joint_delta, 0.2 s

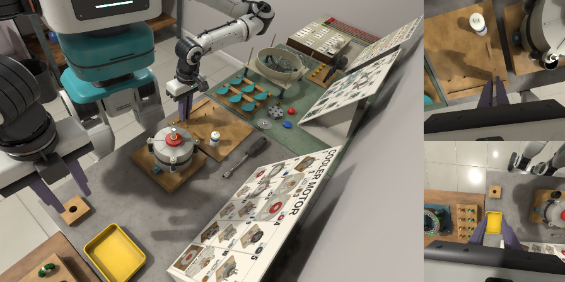R joints 103 47 -96 84 98 -95 30, 521 -287 200, 0 0 -100, -13 99 0, 39. L joints 77 39 -95 126 74 -85 -85, 321 120 34, 0 0 -100, 10 -99 0, 9. Torso joints 366. Base. Camera 815 -254 654, -43 48 -76, 62 77 13

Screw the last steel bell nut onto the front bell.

R496501499502498504500500 L519491522503534475606491 T504 B500500500
